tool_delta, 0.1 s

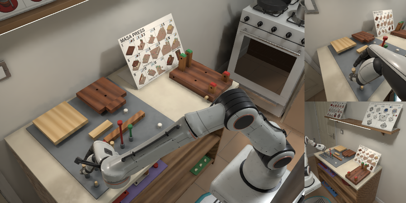R -263 969 609, -58 81 5, 9 0 100, 16, tips 21 40 177, 21 93 178, 9 62 106, -14 57 94, -30 56 85. Base. Camera 1070, 0 71 71, 100 -1 0

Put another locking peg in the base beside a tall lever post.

R501500500500500500494t500507500i500495500m500500500l500500500 B500500500
